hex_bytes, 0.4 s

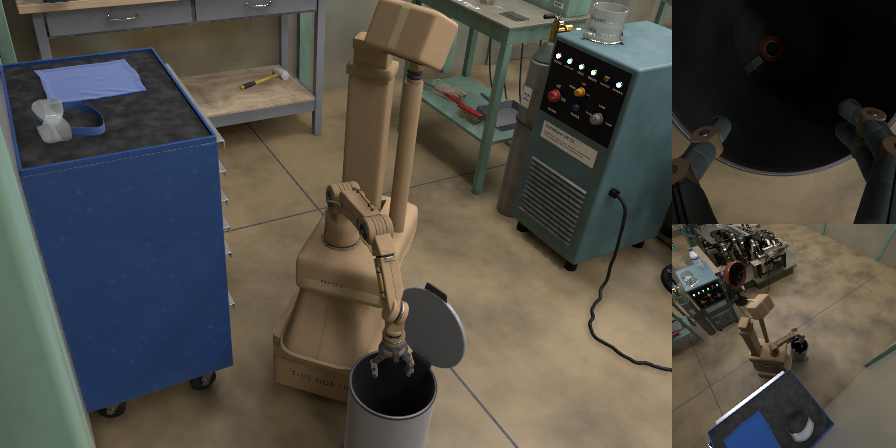R 213 1314 1170, 6 100 1, 99 -6 13, 76, tips 0 -46 122, 10 44 123, -10 44 123. Camera 1711, 3 58 82, 100 -5 0

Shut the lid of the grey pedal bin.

8A69013FC5D58027EB48B800800800800800800800800800
